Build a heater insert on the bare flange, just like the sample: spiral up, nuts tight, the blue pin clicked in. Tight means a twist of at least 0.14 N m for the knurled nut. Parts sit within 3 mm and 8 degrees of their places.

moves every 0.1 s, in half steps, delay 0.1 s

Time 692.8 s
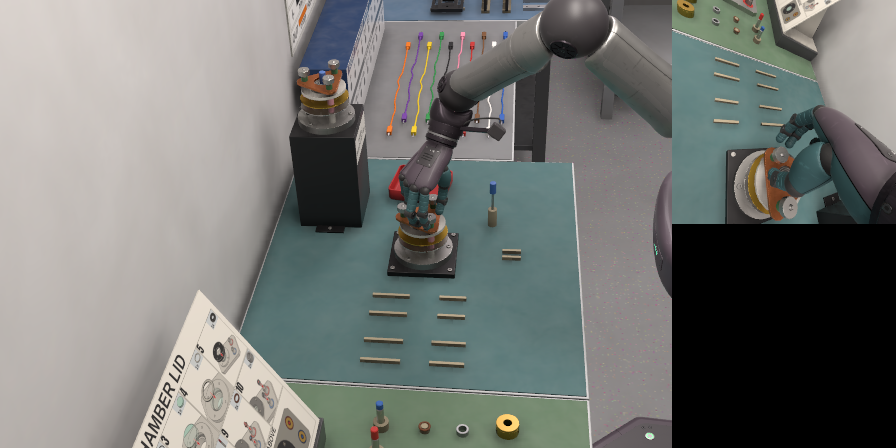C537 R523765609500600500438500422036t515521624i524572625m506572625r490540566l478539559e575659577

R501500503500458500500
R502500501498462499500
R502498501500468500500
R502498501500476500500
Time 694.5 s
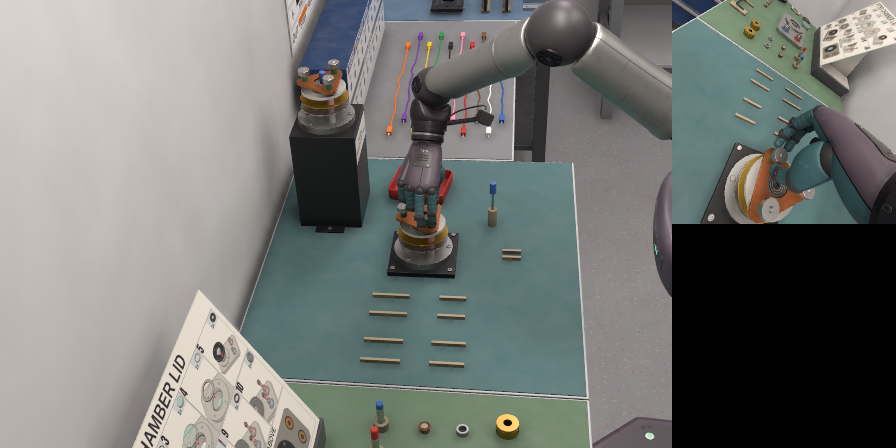C537 R523765609501600500469500405020t515528624i524562626m506565625r490540566l478539559e572662581

Rt500504500i500498499m500496500
Rt500499500i500499499m500495500
hold
Rt500506499i499496499m500498499r500500499
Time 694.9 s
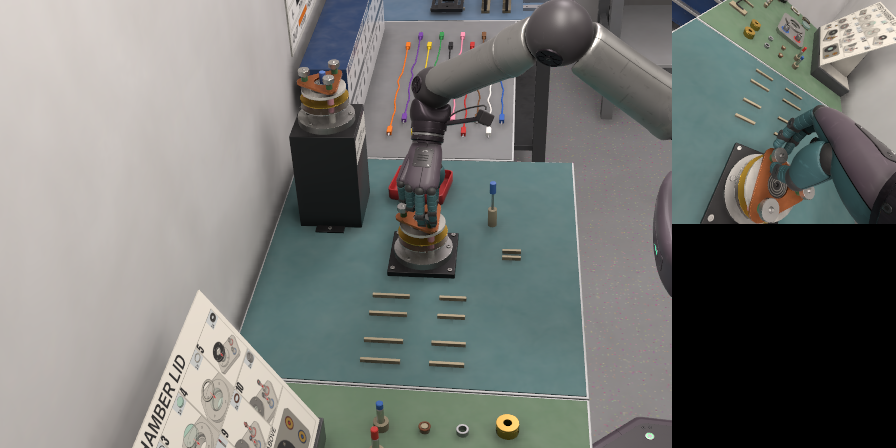C537 R523765609501600500469500405017t515529624i524561625m506561626r490540566l478539559e572662581

Rt501518495i498491497m500494496r500500497l501500498
Rt502519494i498490497m500493496
Rt502520493i498489496m500491496r500500497l501500497
Rt502520493i498488496m500490496r500500497
Rt502521493r500500497l500500498
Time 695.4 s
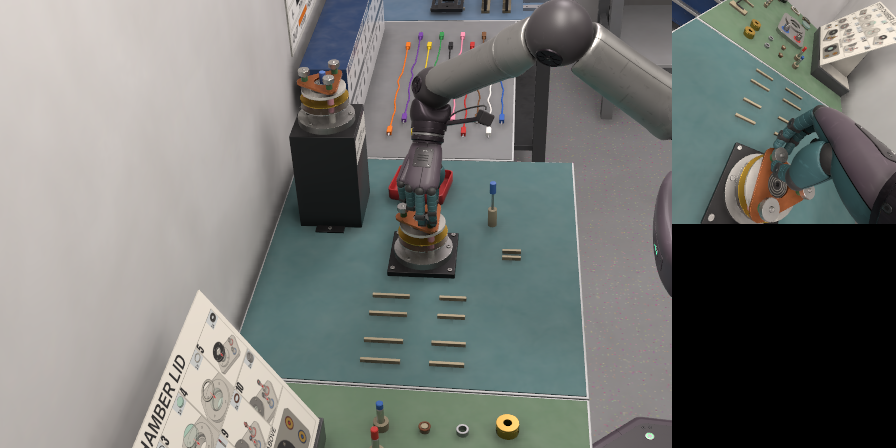C537 R523765609501600500469500405013t515532624i524560625m506561625r490540563l479539557e572662581

Rr500500497l500500498
R502498501499502502500t502522491i498487495m499490495r500500497l500500498
R504498501499510502500t502523491m499489495l500501498e500500494
R504498501500520500500r500501497l500501498
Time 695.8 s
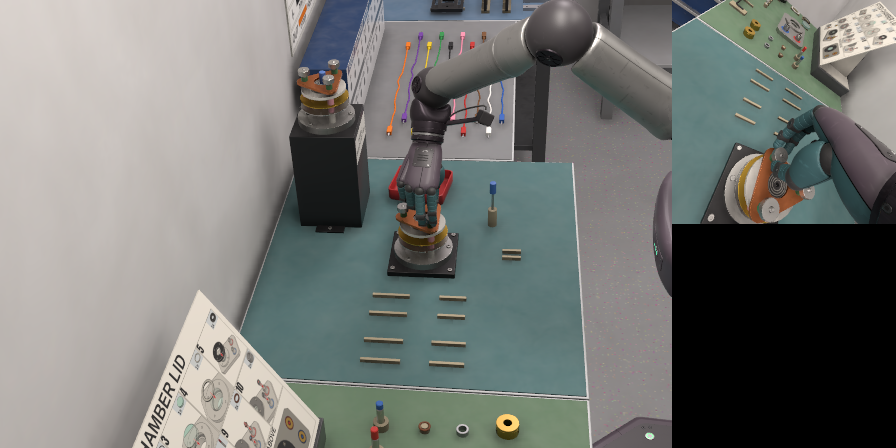C537 R523765609500600499468500405013t515532624i524560625m506560625r490540560l479539554e572662580

R503498499500526500500t503524491i497487495l500501498
R503498499500530500500l500501498
R502498501500530500500t503521492i497489496m499490495r500501499
R502498501500530500500t503520493i498490497m499490496l500501499
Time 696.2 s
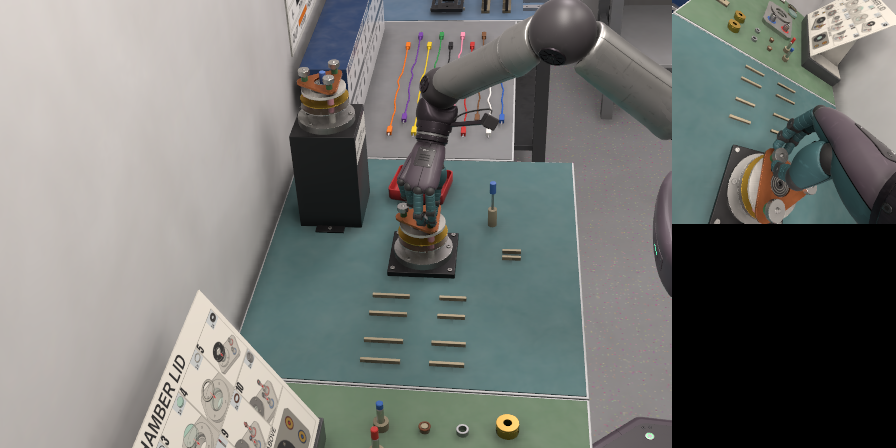C537 R523765609500600499453499412012t515532624i524559625m506561625r490541557l478541552e574660579

R501498503500530500500r499501499
R501498503500530500500t503521492i498490496m500489495r499501499
R501498503500532500500t504524491i498488495m500487494r499501499
R502498501502532501500t505527489i497487495m499486493e509488482
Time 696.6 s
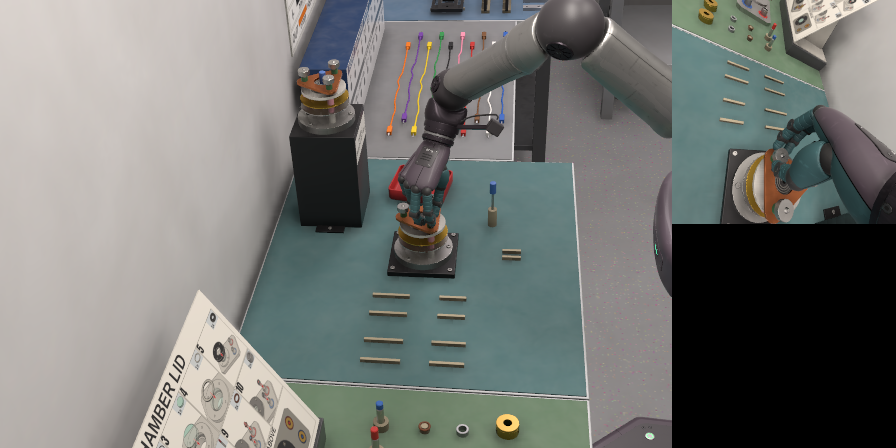C537 R523765609500600499438499422012t514532624i524558625m506561625r490542556l478542551e576658577

R501498503502530501500t505528488m499485493e509490480
R501498503502530501500r500501500e509490482
R501498503500530500500e512490485
R501498503499532502500e512488485
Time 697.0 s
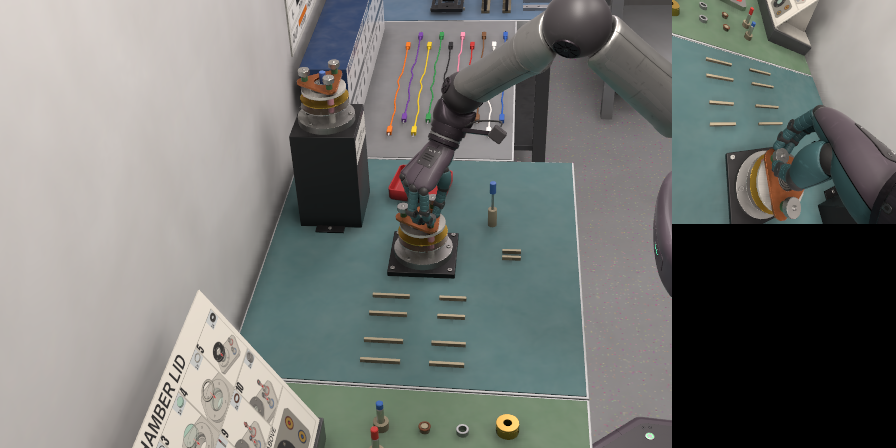C537 R523765609500600499424500435012t514533624i523558625m507561625r490543556l478542551e578656574

R501498503500532500500
R501498503500530500500
R501498503502530501500
R501498503502530501500
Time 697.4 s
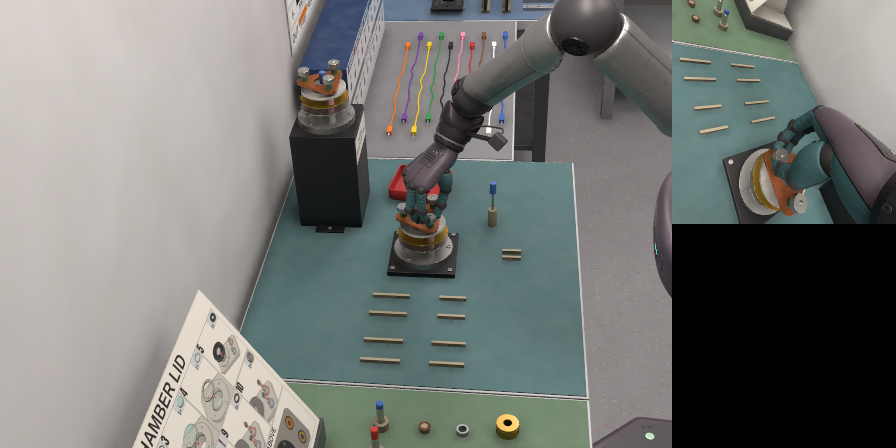C537 R523765609500600499413500450012t514533624i523558625m507561625r490543556l478542551e580654571

R501498503502530501500
R501498503500530500500t507528488
R501498503500532500500
R501498503500532500500
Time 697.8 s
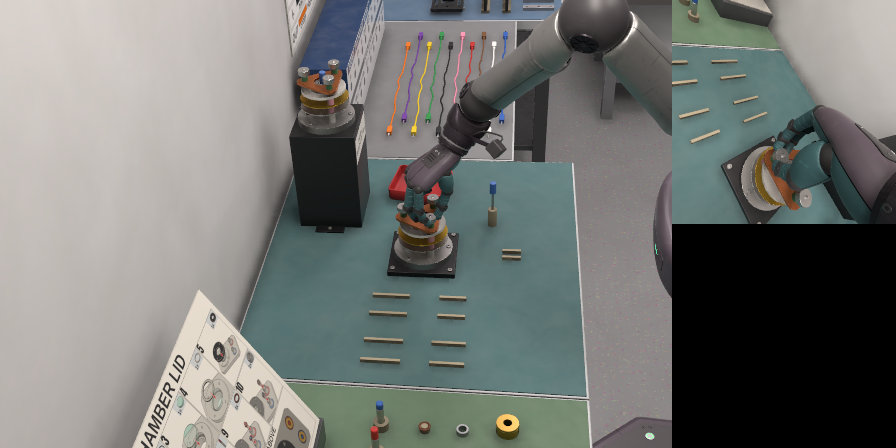C537 R523765609500600499406500466012t514533624i523558625m507561625r490543556l478542551e582652569

R501498503500532500500
R501498503500530500500
R501498503500530500500e508496477
R501498503500530500500e507496475
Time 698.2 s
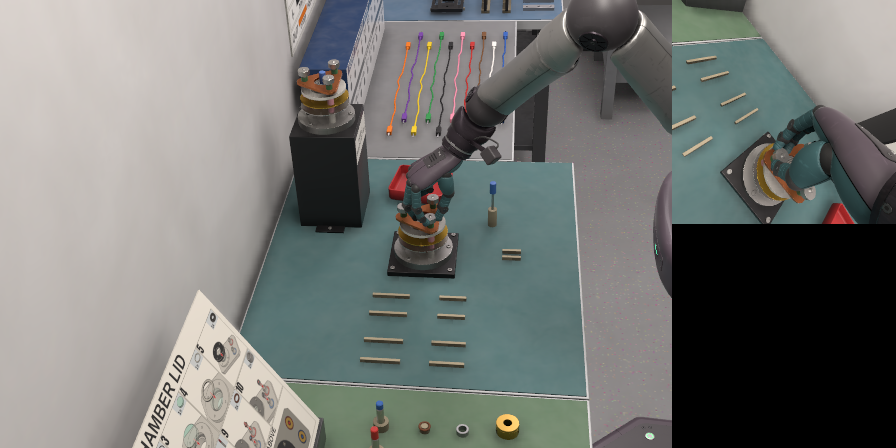C537 R523765609500600499401500485012t516533624i523558625m507561625r490543556l478542551e584650566

R501498503502530501500
R503498503502530501500
R503498503500532500500
R503498503500530500500
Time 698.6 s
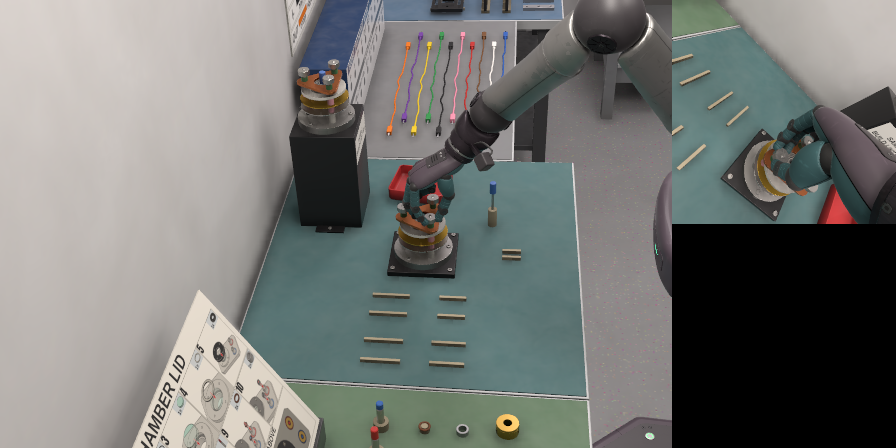C537 R523765609499600500400499503012t516533624i523558625m507561625r490543556l478542551e586649562

R503498503500520500500
hold
hold
hold
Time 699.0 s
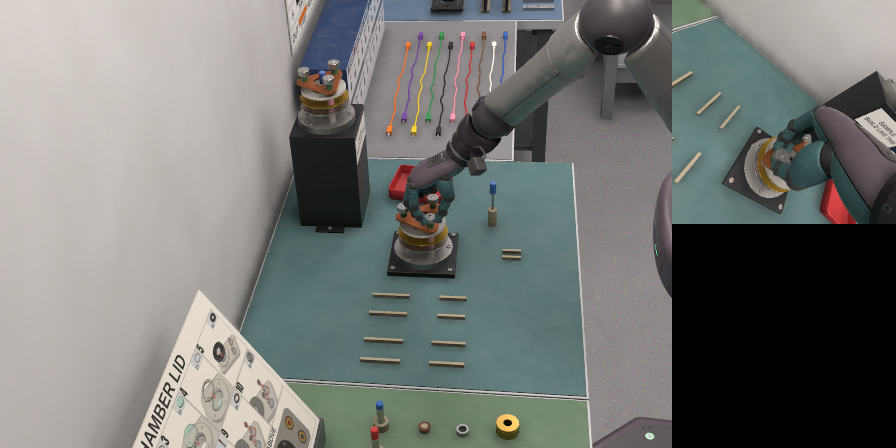C537 R523765609499600500401500514011t516533624i523558625m507561625r490543556l478542551e587649561

hold
Rt504527489
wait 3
R503498503500510500500
R503498503500520500500
R503498503500528500500
R503498503500530500500
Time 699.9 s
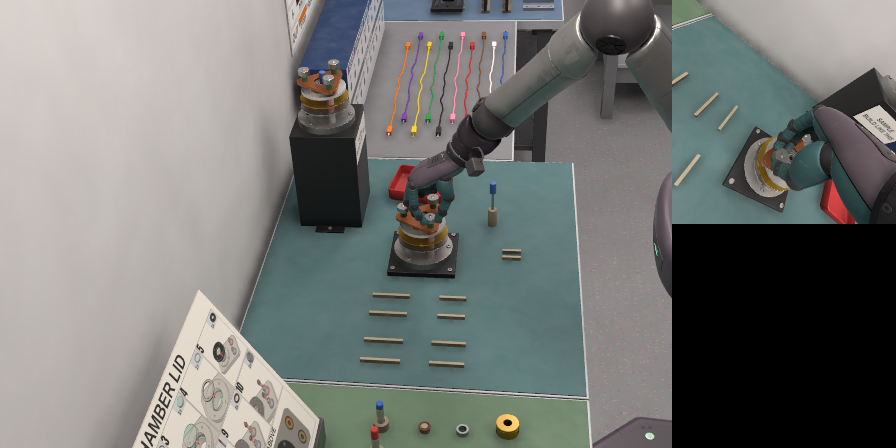C537 R523765609499600500402500521012t516533624i523558625m507561625r490543556l478542551e587648559

R503498503500530500500
R503498503500530500500
R503498503500530500500
R503498503500530500500
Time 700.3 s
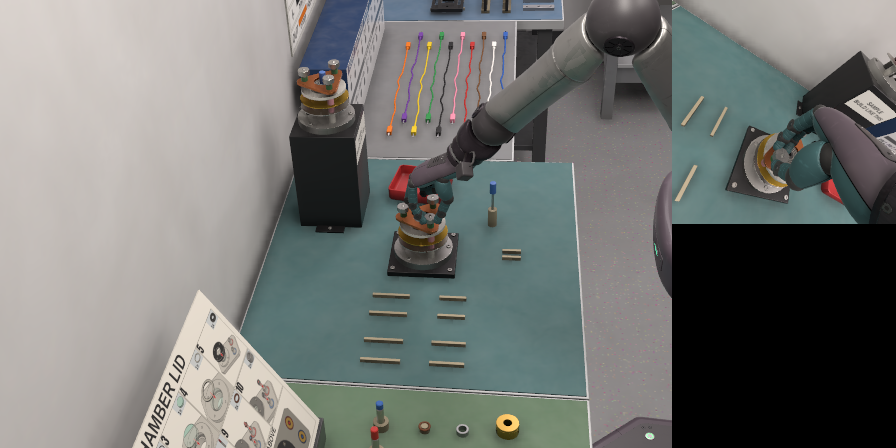C537 R523765609499600499408500539012t515533624i523558625m507561625r490543556l478542551e589648557

R503498503500530500500
R505500504501530498500e506496496
R505500504501530498500i498488495m498484492e501504479
R505500504502530501500e491524443
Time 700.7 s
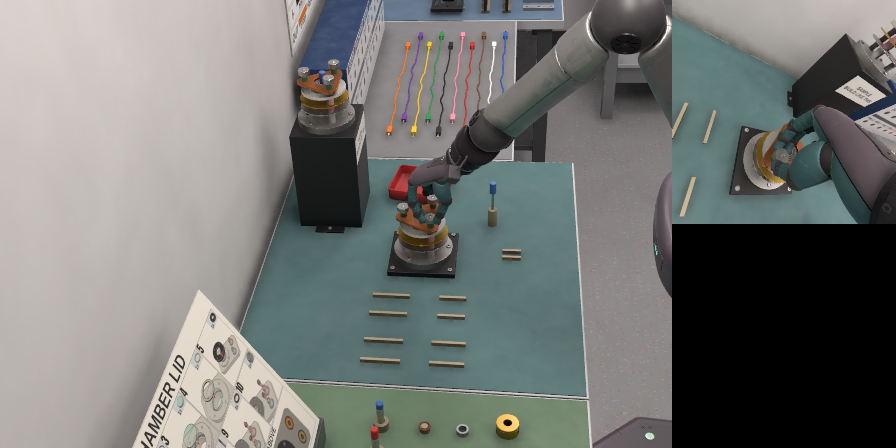C537 R523765609500600499416500555012t515533624i523558625m507561625r490543556l478542551e590647556

R505500504502530501500e482546408
R505500504500530500500e478566385
R505498504501530498500
R506498502500530500500
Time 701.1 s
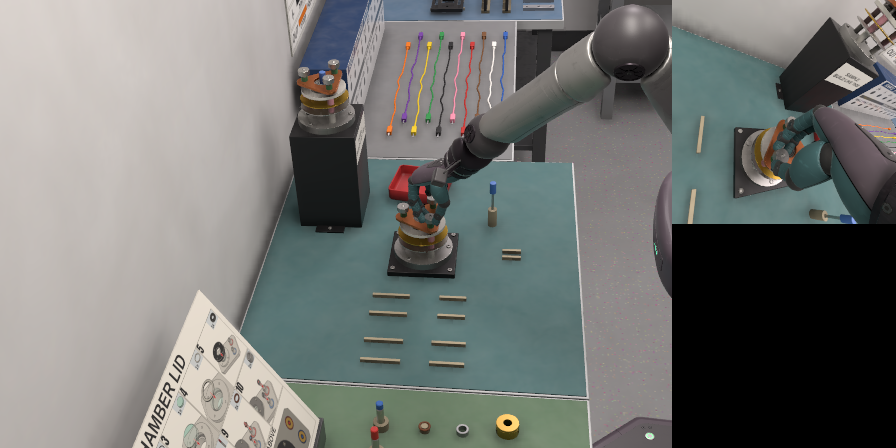C537 R522765609499600500428500569011t515533624i523557625m506561625r490543556l478542551e587656539

R506498502500530500500
R505500504500530500500
R505498504501530498500
R506498502501528498500
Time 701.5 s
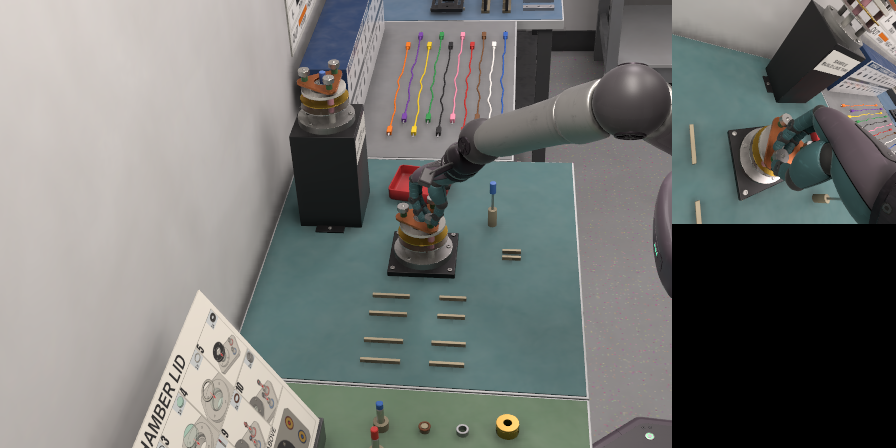C537 R522765609499600500441499581011t515533624i523557625m506561625r490543556l478542551e585669525

R506498502501520498500
hold
hold
hold
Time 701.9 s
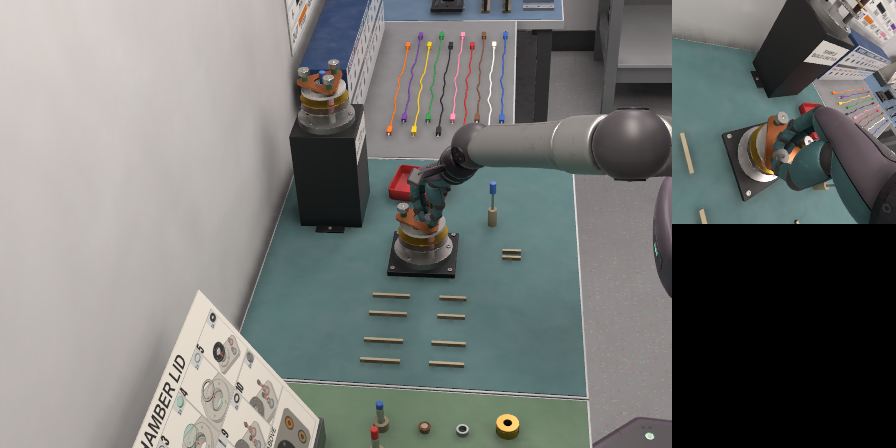C537 R522765609499600500450499587011t515533624i523557625m506561625r490543556l478542551e585676520

hold
hold
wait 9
R506498502500510500500
R506498502500518500500
